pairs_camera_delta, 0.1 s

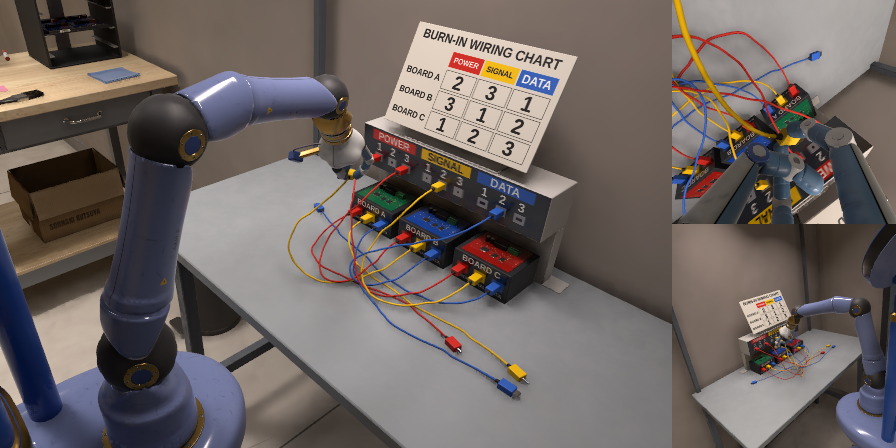R 28 -102 1142, 17 45 88, 29 -88 39, 22, tips 0 28 101, 14 4 144, -14 4 144. Base. Camera 1569, 3 -85 -53

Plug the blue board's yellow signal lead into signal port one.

position x=+47 y=+10 z=-16 rotation rx=-0.5 ry=+8.4 rz=+4.5 grip=-15 thumb thumb_x=+0 thumb_y=+0 thumb_z=+0 index index_x=-16 index_y=-1 index_z=-8 middle middle_x=+16 middle_y=-2 middle_z=-8 | base forward=+0 left=+0 turn_left=+0.0
